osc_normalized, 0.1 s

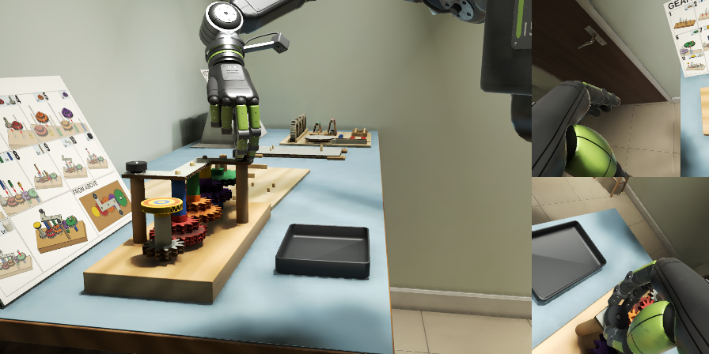R 385 -343 972, 0 -1 -100, 11 99 -1, 21, tips 14 30 124, 25 65 125, 6 67 125, -10 43 56, -22 42 51. L 425 -44 1273, 0 0 -100, -100 0 0, 96, tips 15 12 123, 21 -106 124, 4 -106 125, -13 -107 122, -28 -104 102. Base. Camera 665 493 1108, -35 -91 -20, -93 36 0

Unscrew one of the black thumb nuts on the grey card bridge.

[0.001, -0.001, -0.003, -0.001, 0.005, 0.320, 0.87, 0.000, 0.000, 0.000, 0.000, 0.000, 0.000, 0.000, 0.000, 0.000, 0.000, 0.000, 0.000, 0.000, 0.000, 0.000, 0.000, 0.000, 0.000, 0.000, 0.000, 0.000, -1.00, 0.000, 0.000, 0.000, 0.000, 0.000, 0.000, 0.000, 0.000, 0.000, 0.000, 0.000, 0.000, 0.000, 0.000, 0.000, 0.000, 0.000, 0.000]
